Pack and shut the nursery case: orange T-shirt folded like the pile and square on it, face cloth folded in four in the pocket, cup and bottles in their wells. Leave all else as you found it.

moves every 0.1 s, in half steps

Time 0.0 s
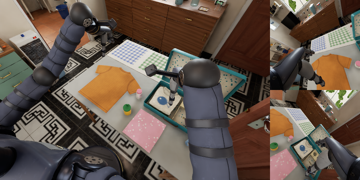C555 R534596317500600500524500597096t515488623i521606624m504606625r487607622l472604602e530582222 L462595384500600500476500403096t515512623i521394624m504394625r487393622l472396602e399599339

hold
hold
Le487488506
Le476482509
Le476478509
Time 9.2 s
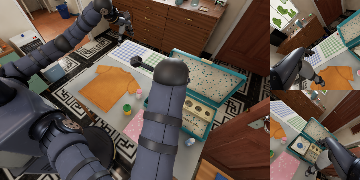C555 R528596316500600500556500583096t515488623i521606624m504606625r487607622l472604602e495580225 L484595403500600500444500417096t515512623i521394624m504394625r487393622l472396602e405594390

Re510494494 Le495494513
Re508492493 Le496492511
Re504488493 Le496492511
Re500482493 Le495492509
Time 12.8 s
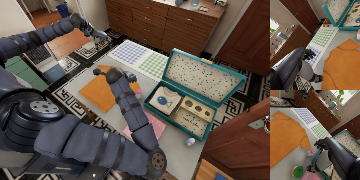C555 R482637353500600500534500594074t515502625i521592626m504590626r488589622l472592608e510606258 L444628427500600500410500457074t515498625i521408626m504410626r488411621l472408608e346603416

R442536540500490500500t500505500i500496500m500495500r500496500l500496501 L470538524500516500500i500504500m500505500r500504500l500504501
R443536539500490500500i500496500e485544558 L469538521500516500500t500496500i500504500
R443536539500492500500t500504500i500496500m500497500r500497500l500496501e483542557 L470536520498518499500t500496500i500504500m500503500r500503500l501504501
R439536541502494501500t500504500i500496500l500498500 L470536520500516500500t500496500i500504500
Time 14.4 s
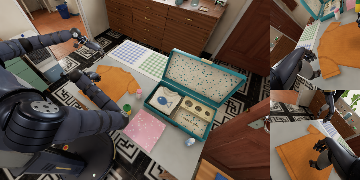C555 R421665379500600500516500599041t515520624i521575625m504577625r488576622l472578609e478640304 L421660442500600500400500497041t515480624i521425625m504424625r488424622l472422609e325611411

R412528512500494500500t501512498i500493499m500496500r500497500l500497500 L480538511500512500500t500499500i500503500m500503500r500503500l500502500
R412522509t500501500i500499500m500500501 L482538511500512500500t500496500i500503500m500501500l500502500
R410520508500496500500t500507499i500495500m500497500r500497500l500497500e439512534 L485538510500512500500t501490498i500505499m500504499r500503500l500503500
R411518511500494500500t499496501i500500501m500497500e438506536 L488538509500512500500t500499500i500502500m500501500
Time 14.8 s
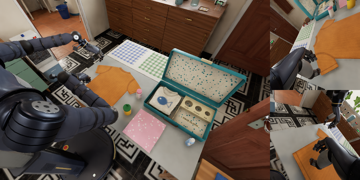C555 R401670381500600500513500599031t515526623i521570625m504574625r488573622l472575609e464644311 L418669444500600500400500506029t516473624i521430625m504427625r488427622l472425609e325614410

R417518512502494501500t500502500i500498500m500498500e441506530 L488534509500512500500t500503500i501500500m500502500
R449510508t500495501i500502500m500498500 L493522505500508500500i500498501
R483504502 Li500499500
R500500500
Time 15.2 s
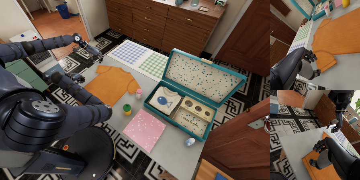C555 R392672383500600500511500599034t515523624i521571625m504572625r488572622l472574609e456645315 L416673445500600500401500511034t515478624i521429625m504428625r488428622l472426609e326616409

Rt500499500
hold
hold
R500514500500506500500 L503514499
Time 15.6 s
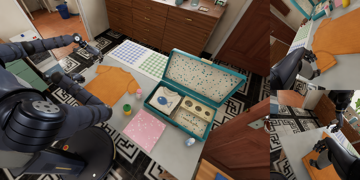C555 R392673383500600500511500599034t515522624i521572625m504571625r488572622l472574609e456645315 L416673445500600500401500511034t515478624i521429625m504428625r488428622l472426609e326616409

R503528499500514500500 L510528499
R505532499500518500500 L513532498
R507530500500518500500 L512528500
R504528500500518500500 L508526498
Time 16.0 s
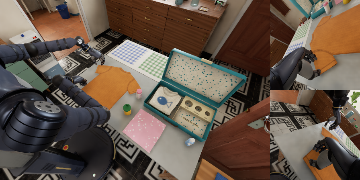C555 R393680383500600500524500597034t515522624i521572625m504571625r488572622l472574609e453647313 L419679445500600500401500511034t515478624i521429625m504428625r488428622l472426609e329618408

R503524499500518500500t500499500m500501500 L506524497i500499500
R501520498500516500500e488502500 L504522498
R501516498500516500500e496496507 L504518498
R500514500e501494510 L501516498
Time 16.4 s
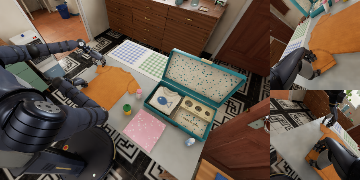C555 R394684382500600500536500593035t515521624i521572625m504572625r488572622l472574609e451648312 L420684444500600500401500511035t515478624i521428625m504428625r488428622l472426609e331620407

R499514502e504494509 L498514499
R500512500e504496505 L498510499
R503510499 L500508500
R503508499 L501506498
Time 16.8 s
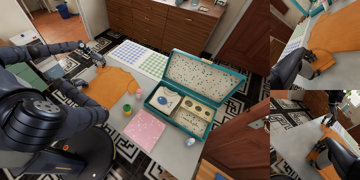C555 R394686383500600500536500593035t515521624i521572625m504572625r488572622l472574609e451647313 L419686444500600500401500511035t515478624i521428625m504428625r488428622l472426609e332621407

R501506498 L501506498
hold
hold
hold
R500504500 L501502498
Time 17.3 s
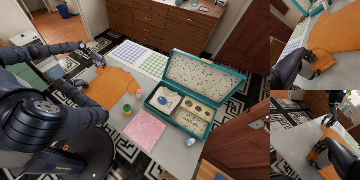C555 R394687383500600500536500593035t515522624i521572625m504572625r488572622l472574609e452647313 L419687444500600500401500511035t515478624i521428625m504428625r488428622l472426609e332621406

R500508500 L501504498
L501504498
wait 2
Rt500502500i500498500m500497500r500498500l500498500 Lt500498500i500502500m500502500r500502500l500502500
Rt501509498i500495499m500498499r500495500l500495500 L500504500t500491499i500504500r500505500l500505500
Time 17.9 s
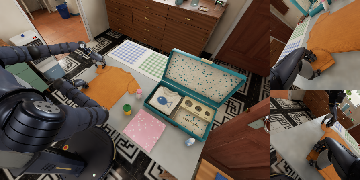C555 R394687383500600500536500593034t515522624i521571625m504571625r488571622l472573609e451647313 L420687444500600500401500511033t515477624i521429625m504429625r488429622l472427609e332622406

Rt502518496i500490498m500496499r500495500 Lt501481496i500509498m500504499r500505500l500505500
Rt502524493i500488497m500495498r500496500l501496500 Lt502476493i500513497m500506498r500505500l500505500
R500504500t501515496i500492498m500495499r500497500l501497500 Lt501486496i500509498r500504500l500504500
Rt500503500i500497500m500497500r500496500l500496500 Lt500499500i500503500m500503500r500504500l500504500
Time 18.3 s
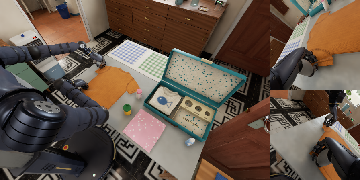C555 R394688383500600500536500593005t516543619i521560623m504566623r488566622l473568609e451647313 L420688444500600500401500511004t517456619i521440623m504435623r488435622l472433609e332622406

Rt499495503i500501501r500496500l500496500 Lt499507503i500498501m500501501r500504500l500504500
Rt499494503m500499501r500498500l500498500 Lt499507503r500502500l500502500
Rt499492503i500504501m500500501r500501500l500501500 Lt499508503i500496501m500499501r500499500l500498500
Rt499488503i500505502m500500502r500503500l500503500 Lt499509502r500497500
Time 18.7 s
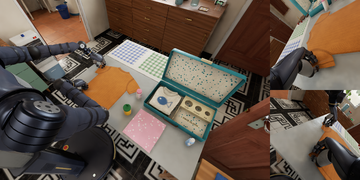C555 R394687383500600500536500593011t516538622i521561624m504565624r488563622l472565609e451647313 L420687444500600500401500511012t516464622i521438624m504436624r488437622l472435609e332622406

Rt499488503i500505502 L502500501t499508502i500496502r500497500l500497500
Rt500495502i500502501m500502501r500497500l500497500 Lt500501501i500497501r500502500l500503500
R500506500t501508499i500496499m500499500 Lt501489498i500503500m500501500
Rt502517495i500491497m500497498r500496500l500496500 Lt502479493i500509497m500505499
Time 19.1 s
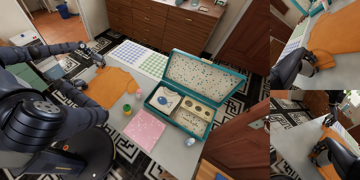C555 R394687383500600500536500593014t515535623i521563625m504566625r488562622l472564609e451647313 L420687444500600500401500511012t515463623i521437625m504435624r488438622l472436609e333622406

Rt502518494i500490497m500495498 Lt502479492i500510497m500506498r500502500l501502500
Rt501514495i500493498m500495499r500498500l500498500 Lt502484493i499509497m500506498r500503500l501502500
Rt502514494i500492497m500495499 Lt501488495
Rt502518491i499489496m500494498 Lt502484493i499510497m500504499
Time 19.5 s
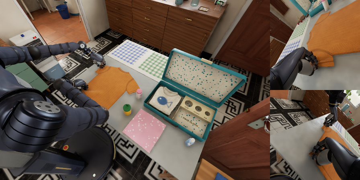C555 R394687383500600500536500593001t516545621i521559624m504562624r488560622l472562609e451647313 L420687444500600500401500511000t516455620i520440624m504440623r488440622l473438609e333622406

Rt503523487i499485494m500493497r500498500l500499500 Lt503478488i500515494m500506498r500501500l500502500
Rt503524487i499483494m500493498l500499500 Lt504476487i500517494m500507498r500502500
Rt504525485i499482493m500493498l500498500 Lt504475486i499518493m500508497l500502500
Rt504526485m501493498r500499500 L500502500r500502500l500502500
Rt504527484i499481492m501492497r500498500l500498500 Lt503474485i499520492m500507497r500502500l500502500
Lm501507497
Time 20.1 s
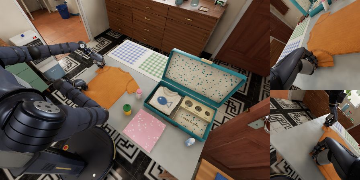C555 R394687383500600500536500593000t516545621i520560624m505559623r488557622l472559609e451647313 L420687444500600500401500511000t517453620i522439625m504443623r488444622l473442609e333622406

Ri500480492 Li499521492l500501500
Lm501507498r500501500l500501500
Rt504528484
Rl500499500 Lt504474484i500522491m500507497l500501500
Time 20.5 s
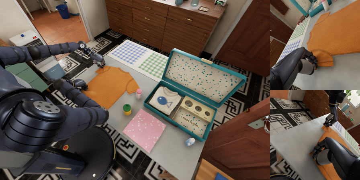C555 R393687383500600501535500593000t516545621i519560625m505559623r488556622l472558609e451647313 L420687444500600500401500511000t516453621i520439625m504444623r488445622l473443609e333622406

Ri501479492m500492497r500499500 Lt504473484m500507497r500501500
hold
Li497522491m500507497l500501500
R499504502t503529483m500492497r500499500l501499500 Lr500501500
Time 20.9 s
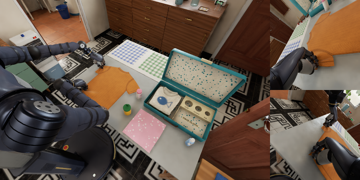C555 R394687383500600501536500593000t516546621i524559625m504558624r488556622l472558609e451647313 L420687444500600500401500511000t518453621i522439625m504445623r488445622l472444609e333622406

hold
Ri496479491m500491497 Li498523491
Rr500499500l500499500
hold
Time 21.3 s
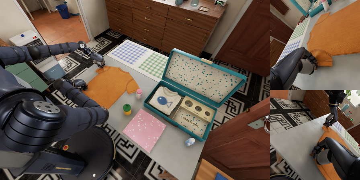C555 R393687383500600501536500593000t513547620i519559625m503559624r488555622l473556609e451647313 L420687444500600500401500511000t517452620i516439625m503446623r488446622l472444609e333622406

Ri500478491 Lm501507497l500501500
Lt503474484r500501500
Rm502490496 Li504524490
Rr500499500
Rl500499500 Lt502474484
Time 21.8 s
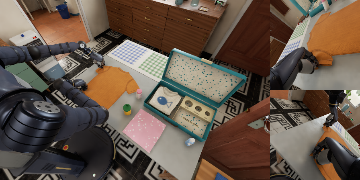C555 R393687383500600501536500593000t512547620i518559625m503559625r488554622l473556609e451647313 L420687444500600500401500511000t520451620i519438626m504449622r488447622l472445609e332622406

Rt507528484 Li501525490
hold
hold
Ri502477490 Ll500501500
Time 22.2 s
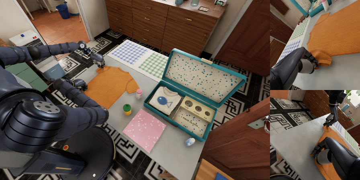C555 R393687383500600501536500593000t513547621i518560625m503559625r488553622l472555609e451647313 L420687444500600500401500511000t519449620i515439626m504449622r488447622l472445609e332622406

hold
Rt507528483m501489495
Rr500499500
Lr500501500
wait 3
R501504498 L499502502
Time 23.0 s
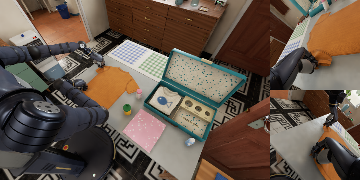C555 R394687383500600500536500593000t515548621i524557625m504559625r488553622l472555609e451647313 L420687444500600500401500511000t519449620i516439626m504449622r488448622l472446609e332622406

R503498499501502503500 L500494500502500504500
R504492498504502505500 L503482499503500506500
R504486498505500507500 L506474497503500506500
R504484498503500506500 L508472493506500506500
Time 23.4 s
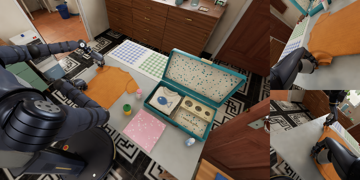C555 R394686383497600503536499593000t515548621i524557625m504559625r488552622l472555609e453648311 L420684443497600502401497511000t519449620i516439626m504449622r488448622l472446609e332620407

R505484499504500505500 L509474492506500506500
R505486496506500506500 L512474491505500507500
R506486494507502511500 L516474488504502509500
R509486492508504514500 L521472484506504510500
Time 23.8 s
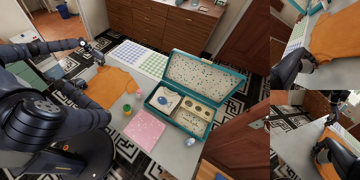C555 R395683382491599507537497593000t515548621i524557625m504559625r488552622l472555609e456648309 L422678442491599506401491511000t519449620i515439626m504450622r488448622l472446609e333617409

R512486491510504515500 L526470483507504511500
R515486490510504515500e529502473 L528468479507504511500e527478513
R516486488511504518500e533502471 L532468477507506511500
R517486487511504518500e532502465 L537472475507506511500
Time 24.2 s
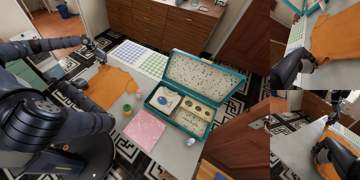C555 R397680380482597513540495592000t514548621i524557625m504559625r488552622l472555609e462649303 L427672438484598511402483513000t519449620i515439626m504450622r488448622l472446609e339613412

R518488485510504515500 L537476475506504513500
R520490486510504515500 L534478473508504514500
R520494486509506517500 L529484473509504512500
R517496487509506517500 L528488475507504511500
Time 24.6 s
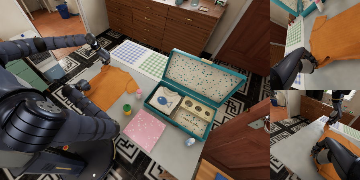C555 R401677377469593522544493590000t514548621i524557625m504559625r488552622l472555609e467649294 L435667432475595518405472515000t520449620i515439626m504450622r488448622l472446609e348611413

R517498487508504514500 L529496478506506510500
R517502487506504513500 L532502481504506509500
R517502487506504513500 L530506480504504509500
R515504486506504513500 L528508479505504507500
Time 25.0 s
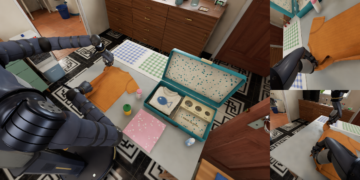C555 R404677375461588528548493588000t514548621i524556625m504559625r488552622l472555609e471649286 L441667428468592523408464518000t520449620i515439626m504450622r488448622l472446609e357610412

R515504486506504513500e520494465 L527510481505504507500
R514504487506504513500e519492467 L524512482504504509500
R516504488506504513500t506528483e516494468 L526514483504504509500
R518504489506504513500e513494466 L528518484503504506500
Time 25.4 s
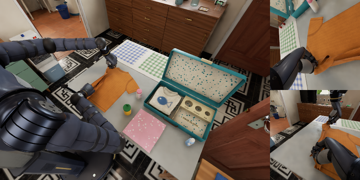C555 R407677373454583533550494586000t514548621i524556625m504559625r488552622l472555609e475648279 L446669425464590526411459519000t520449620i515439626m504450622r488448622l472446609e366610409

R516506488506504513500e511494465 L528522484503504506500
R514508487506504513500e510492467 L525522485505504507500
Re508496479 L515514490
R504502498
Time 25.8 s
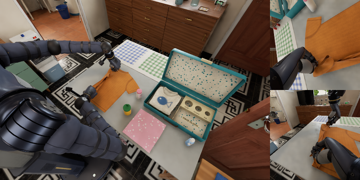C555 R410678370448576538553494584000t514548621i524556625m504559625r488552622l472555609e477647272 L452673421460587530414453520000t520449620i515439626m504450622r488448622l472446609e373611406

L497500501500500500500
L497500501
hold
hold
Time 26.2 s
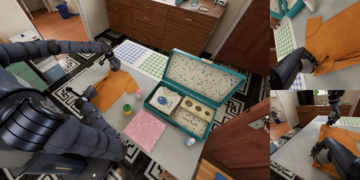C555 R410678370448577538553494584000t514548621i524556625m504559625r488552622l472555609e477647272 L452674422460587530414453520000t520449620i515439626m504450622r488448622l472446609e373611406

hold
hold
hold
R490492506504500505500
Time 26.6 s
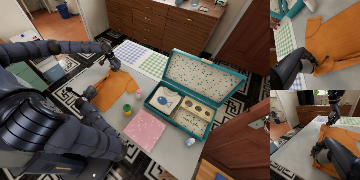C555 R410678370448577538553494584000t514548621i524556625m504559625r488552622l472555609e477647272 L452674422460587530414453520000t520449620i515439626m504450622r488448622l472446609e373611406

R481484512508500509500 L501500498
R478484515507500511500 L502500497
R478488515507500511500
R479492513509500512500 L499500497
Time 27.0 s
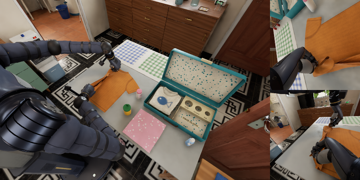C555 R406675373443571541554494584000t514548621i524556625m504559625r488552622l472555609e474648273 L452674421460587530414453520000t520449620i515439626m504450622r488448622l472446609e373611406

R480496511509500512500 L500498496
R482496511507500511500 L500498496
R482496511507500511500 L502500497
R482500511509500512500 L501502494
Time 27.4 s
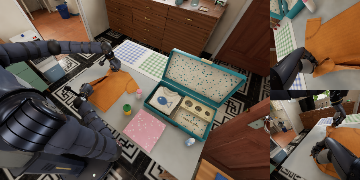C555 R401674376437562546554493584000t514548621i524556625m504559625r488552622l472555609e470650272 L452673420460587530414453520000t520449620i515439626m504450622r488448622l472446609e374611406

R482504511509500512500e481508493 L501502494
R482508511509500512500e479508492 L501502494
R485510510511500513500e474510489 L502504492
R486514508511500513500 L502506492
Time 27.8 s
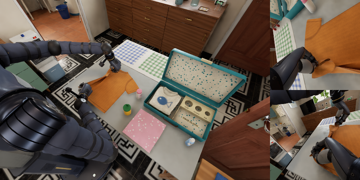C555 R398675379431553550555492583000t514548621i524556625m504559625r488552622l472555609e466652270 L452674419460587530414453520000t520449620i515439626m504450622r488448622l472446609e374612406

R485514505509500512500 L504504493
R489510503 L503502495
hold
R500500500
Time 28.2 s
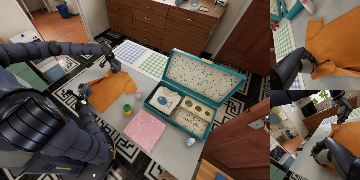C555 R395677380429547552555492583000t514548621i524556625m504559625r488552622l472555609e461654268 L453675418460587530414453520000t520449620i515439626m504450622r488448622l472446609e374612405

hold
hold
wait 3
R501502498503500502500 L504502498
R500506496509498505500 L506504494
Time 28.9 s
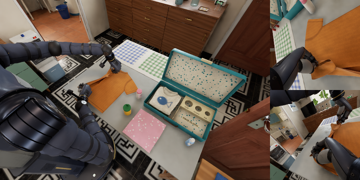C555 R396677380428546552555492583000t514548621i524556625m504559625r488552622l472555609e460654267 L453675418460587530414453520000t520449620i515439626m504450622r488448622l472446609e374612405

R501508494510498506500 L505506491
R504508493509498505500 L504508493
R504508493509498505500 L504510493
R504506493509498505500 L505510496
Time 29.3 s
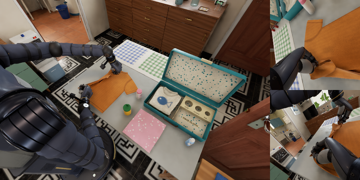C555 R396678379426540554554488583000t514548621i524556625m504559625r488552622l472555609e455655262 L454677416460587530414453520000t520449620i515439626m504450622r488448622l472446609e376613404

R507504492508498502500 L505510496497502498500
R507502492507498500500 L506510494495504497500
R510502490508498498500 L506510494495506497500
R514502487508498498500 L506510494495506497500
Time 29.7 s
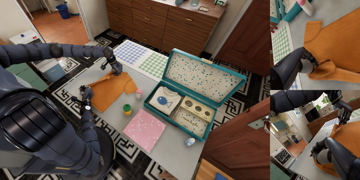C555 R398679377425536555553483583000t514548621i524556625m504559625r488552622l472555609e450655257 L455679415462588528414455524000t520449620i515439626m504450622r488448622l472446609e376614403

R516502484506496497500 L506508494495506497500
R516500484506496497500 L506508494495506497500
R519500483508498498500 L505510496493504496500
R519500483508498498500 L505512496495504497500
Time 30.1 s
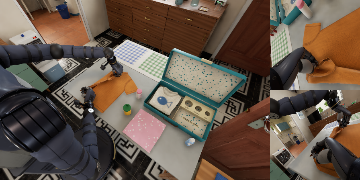C555 R402679373424535555551477583000t514548621i524556625m504559625r488552622l472555609e447654252 L457681414465590526414458529000t520449620i515439626m504450622r488448622l472446609e376615402

R513500489
hold
L500502500498500499500
hold
